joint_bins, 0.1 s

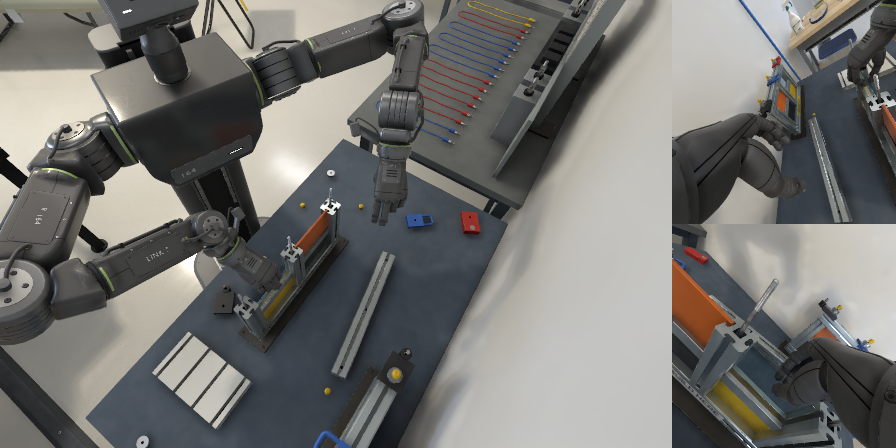R joints 102 34 -119 139 33 -64 96, 392 -30 198, 7 5 -100, 89 46 8, 3, tips 13 34 104, 18 50 105, 3 48 104, -8 34 56, -18 33 50. L joints 132 74 -121 125 98 -55 11, 444 226 342, 0 0 -100, -77 64 0, 47, tips 13 -10 105, 20 -69 105, 5 -69 105, -9 -34 55, -18 -33 50. Torso joints 721. Base. Camera 717 -99 965, -40 31 -86, 58 81 2

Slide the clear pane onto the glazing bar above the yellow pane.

128 128 128 128 128 128 128 13 128 127 128 128 129 128 128 129 128 128 128 128 128 128 128 128 128 128 128 128 128 128 176 128 128 128 128 128 128 128 128 128 128 128 128 128 128 128 128 128 128 128
